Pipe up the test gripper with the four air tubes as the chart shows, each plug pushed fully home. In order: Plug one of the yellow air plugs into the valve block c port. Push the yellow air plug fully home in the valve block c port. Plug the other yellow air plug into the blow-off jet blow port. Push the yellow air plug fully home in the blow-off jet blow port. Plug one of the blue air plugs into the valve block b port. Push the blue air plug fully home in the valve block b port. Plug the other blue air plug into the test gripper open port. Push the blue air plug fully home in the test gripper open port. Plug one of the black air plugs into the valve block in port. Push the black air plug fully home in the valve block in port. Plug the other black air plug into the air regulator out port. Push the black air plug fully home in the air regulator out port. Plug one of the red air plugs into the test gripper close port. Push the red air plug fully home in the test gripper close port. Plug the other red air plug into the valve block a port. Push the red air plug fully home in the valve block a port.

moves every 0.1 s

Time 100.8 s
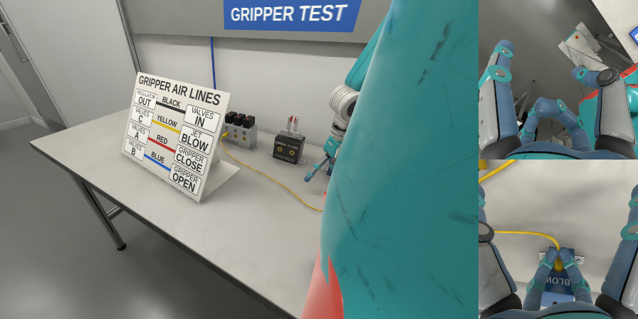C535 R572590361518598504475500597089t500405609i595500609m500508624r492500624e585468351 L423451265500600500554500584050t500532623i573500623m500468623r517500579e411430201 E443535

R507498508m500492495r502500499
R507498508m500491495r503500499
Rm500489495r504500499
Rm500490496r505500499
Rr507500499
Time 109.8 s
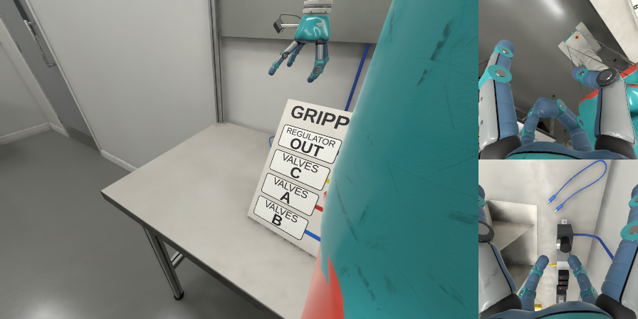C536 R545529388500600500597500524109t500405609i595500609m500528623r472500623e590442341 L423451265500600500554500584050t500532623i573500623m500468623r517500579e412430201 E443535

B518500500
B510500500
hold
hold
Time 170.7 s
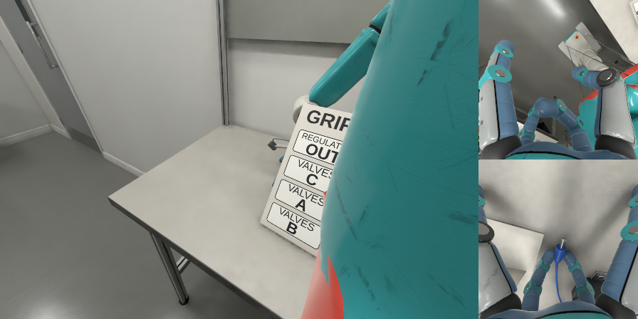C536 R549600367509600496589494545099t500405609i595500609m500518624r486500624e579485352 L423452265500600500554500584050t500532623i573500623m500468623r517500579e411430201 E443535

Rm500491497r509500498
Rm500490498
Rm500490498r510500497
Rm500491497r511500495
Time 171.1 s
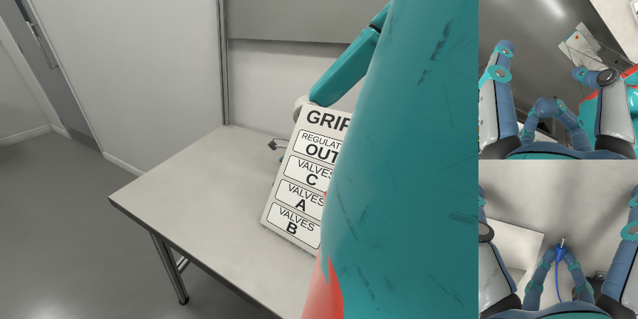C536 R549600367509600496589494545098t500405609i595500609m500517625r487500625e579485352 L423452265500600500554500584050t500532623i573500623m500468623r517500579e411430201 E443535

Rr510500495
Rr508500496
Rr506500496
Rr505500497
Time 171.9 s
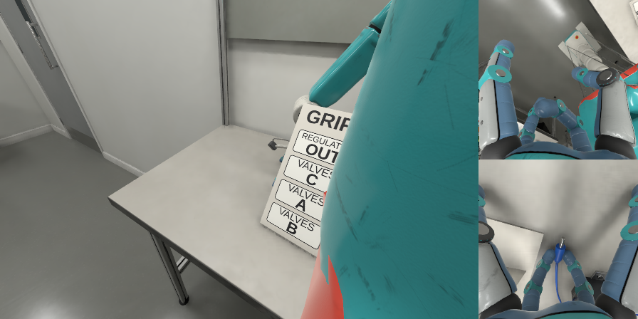C536 R549600367509600497589494545097t500405609i595500609m500517625r486500624e579485352 L423452265500600500554500584050t500532623i573500623m500468623r517500579e411430201 E443535

R500496500
R501493500
R502490499
R502489499
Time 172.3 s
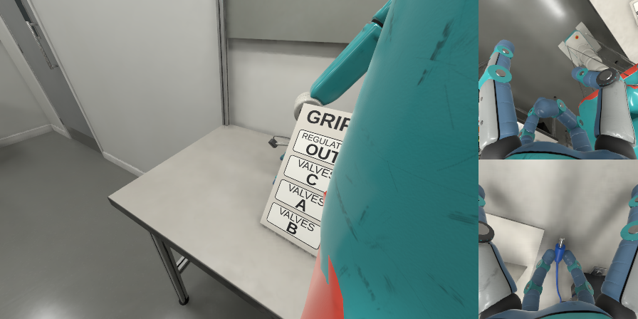C536 R549597367509600497589494545097t500405609i595500609m500517625r486500624e580483352 L423452265500600500554500584050t500532623i573500623m500468623r517500579e411430201 E443535

R502488499
R503488499
R504488499
R503492499
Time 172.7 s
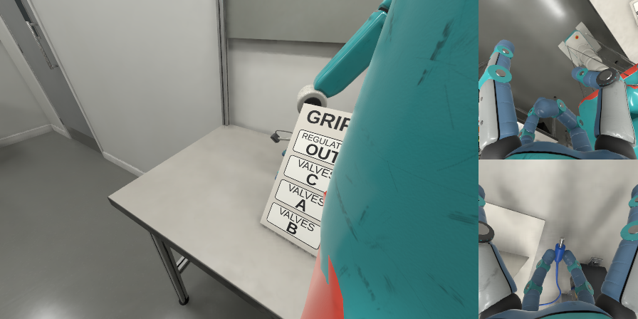C536 R550593367509600497589494545097t500405609i595500609m500517625r486500624e582479352 L423452265500600500554500584050t500532623i573500623m500468623r517500579e411430201 E443535

R501496499
hold
hold
R503489499500503500500
R506479497499507501500
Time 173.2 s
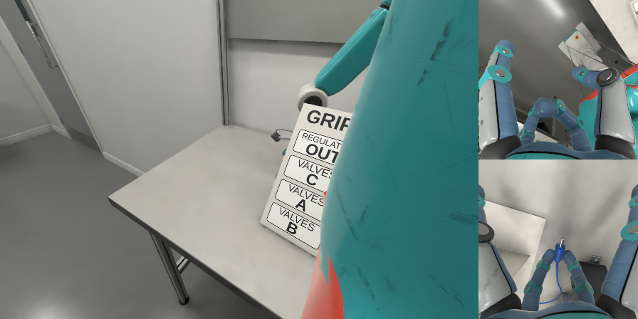C536 R551591366509600496590494543097t500405609i595500609m500517625r486500624e582477352 L423452265500600500554500584050t500532623i573500623m500468623r517500579e411430201 E443535

R510470496498510502500
R511465496497512503500
R512464496498512503500
R513466495500511501500
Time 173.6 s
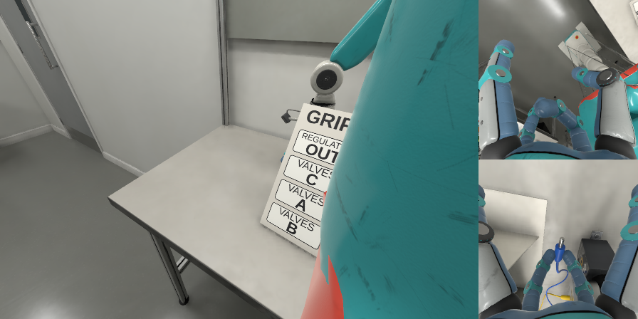C536 R555578365504600492596498528097t500405609i595500609m500516625r486500624e586463349 L423452265500600500554500584050t500532623i573500623m500468623r517500579e411430201 E443535

R514465496501510500500
R515464497502509500500
R517465497502509500500
R519467497502509500500
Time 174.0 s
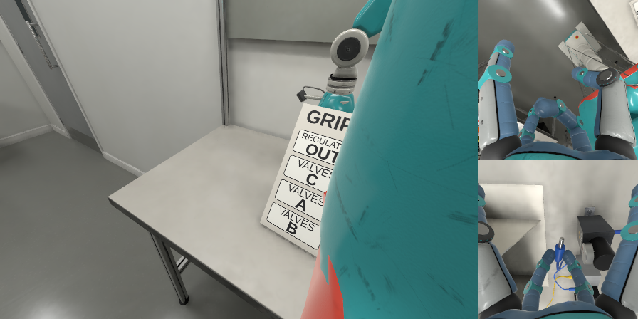C536 R561563363503600495599498513097t500405609i595500609m500516625r486500624e589447344 L423452265500600500554500584050t500532623i573500623m500468623r517500579e411430201 E443535

R516474498502507500500
R511482497502505499500
R505490498
hold
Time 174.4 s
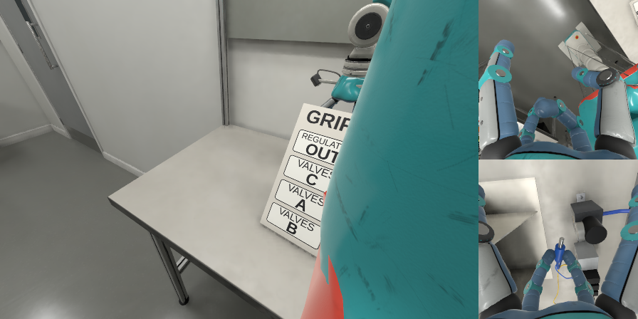C536 R566555362504600497600497505097t500405609i595500609m500516625r486500624e589438339 L423452265500600500554500584050t500532623i573500623m500468623r517500579e411430201 E443535

hold
hold
hold
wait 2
B496500500
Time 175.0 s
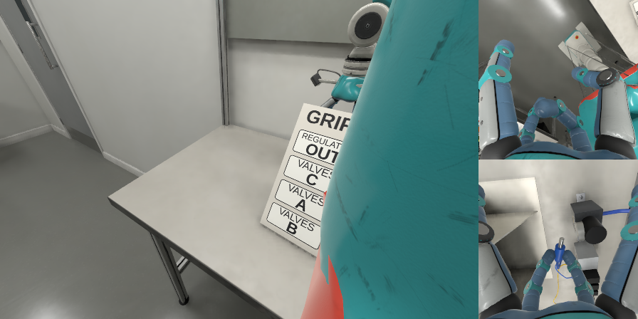C536 R566555362504600497600496506097t500405609i595500609m500516625r486500624e589438339 L423452265500600500555500584050t500532623i573500623m500468623r517500579e411430201 E443535

B488500500
B479500500
B471500500
B463500501
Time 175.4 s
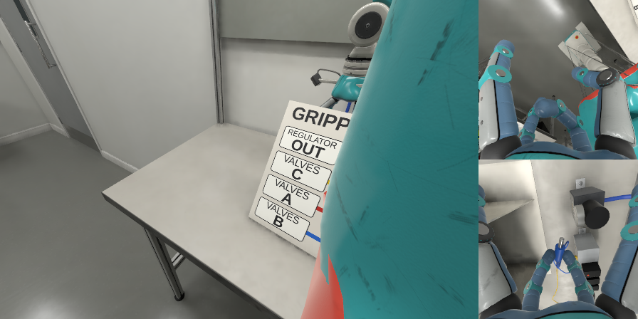C536 R566555362504600497600496506097t500405609i595500609m500516625r486500624e587438340 L423452265500600500555500584050t500532623i573500623m500468623r517500579e409430202 E443535

B456500501
B450500501
B443500501
B437500501
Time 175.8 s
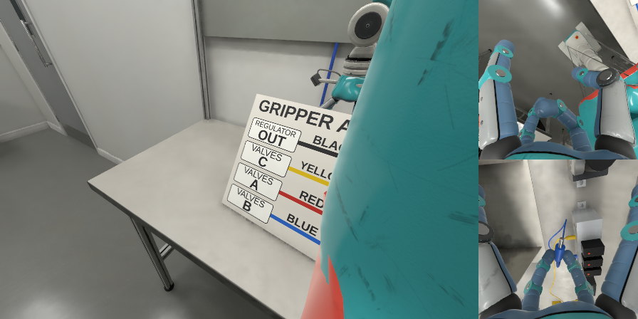C536 R566555362504600497600496506097t500405609i595500609m500516625r486500624e586438341 L423452265500600500554500584050t500532623i573500623m500468623r517500579e409430203 E443535

B435500502
B433500502
B430500502
B430500502
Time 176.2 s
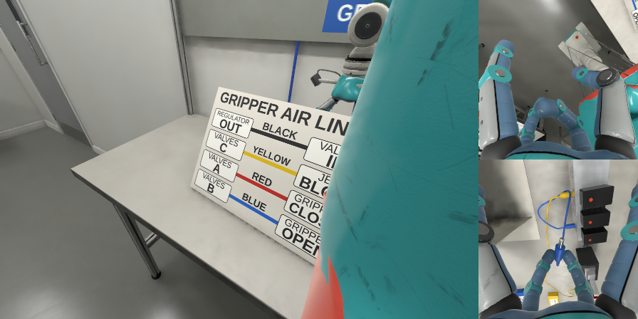C536 R566555362504600497600496506097t500405609i595500609m500516625r486500624e586438341 L423452265500600500555500584050t500532623i573500623m500468623r517500579e408430203 E443535

B430500502
B432500502
B435500502
B439500502
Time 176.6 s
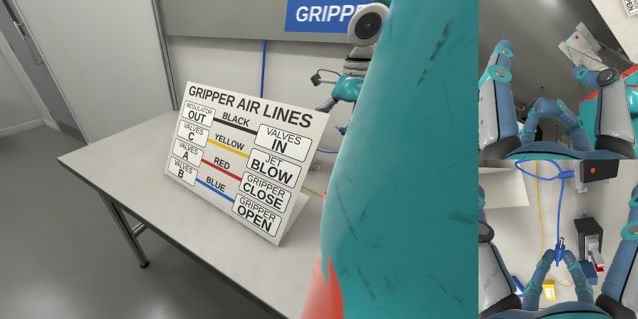C536 R566555363504600497600497506097t500405609i595500609m500516625r486500624e585438341 L423452265500600500554500584050t500532623i573500623m500468623r517500579e408430203 E443535

B445500501
B451500501
B456500501
B464500501
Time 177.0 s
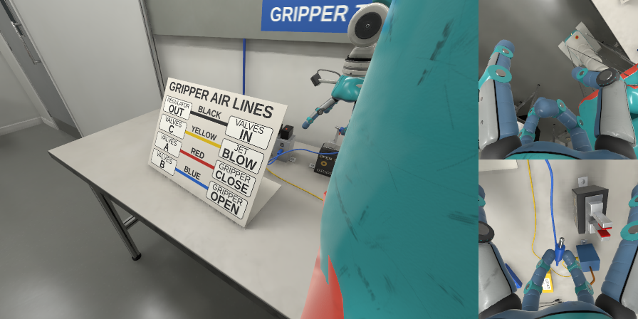C535 R566555363504600497600497506097t500405609i595500609m500516625r486500624e587438340 L423452265500600500554500584050t500532623i573500623m500468623r517500579e409430202 E443535

B473500501
B481500501
B489500501
hold
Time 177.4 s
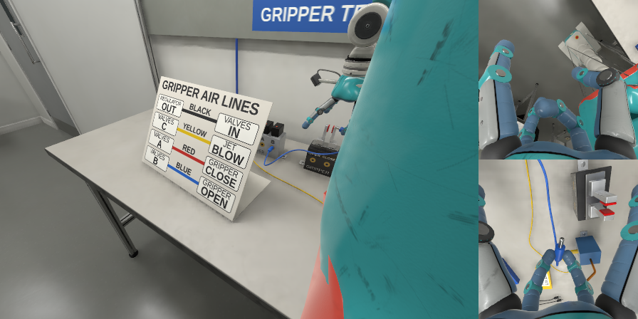C536 R566555363504600497600497506097t500405609i595500609m500516625r486500624e588438339 L423452265500600500554500584050t500532623i573500623m500468623r517500579e410430201 E443535

hold
hold
hold
hold
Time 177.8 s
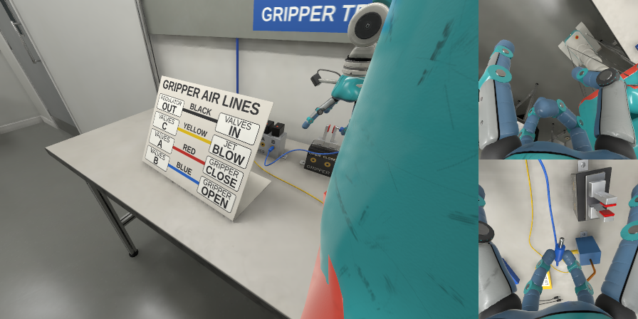C536 R566555363504600497600496506097t500405609i595500609m500516625r486500624e589438339 L423452265500600500554500584050t500532623i573500623m500468623r517500579e411430201 E443535

R500499497500495500500
R499500496500488500500
R499501493500482500500 L500499500
R499502491500477500500
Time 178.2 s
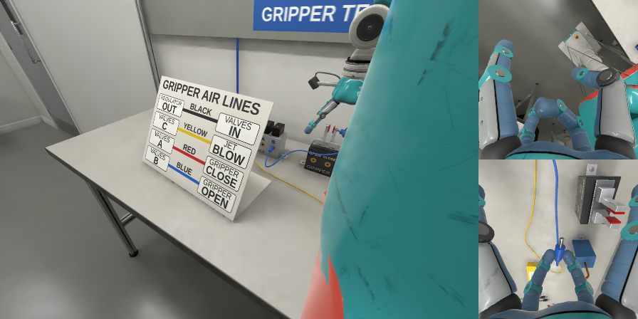C536 R566556360504600498597496526097t500405609i595500609m500516625r486500624e589438339 L423452265500600500554500584050t500532623i573500623m500468623r517500579e411430201 E443535

R499502489500472501500
R499503488500469501500
R499503489500469500500
R498504489500468500500
